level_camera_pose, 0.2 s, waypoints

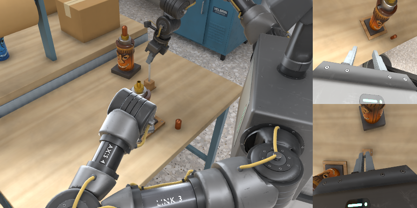R -3 699 1056, -33 93 18, 50 1 87, 7. L -51 657 599, -9 81 58, 98 -4 21, 46. Base. Camera 860, 3 67 74, 100 -4 0
R499675514467593518550501587007 L487664400491581558598496521046 B500500500

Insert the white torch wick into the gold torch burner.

R499669514467593518550501587000 L492667404491582556597496522046
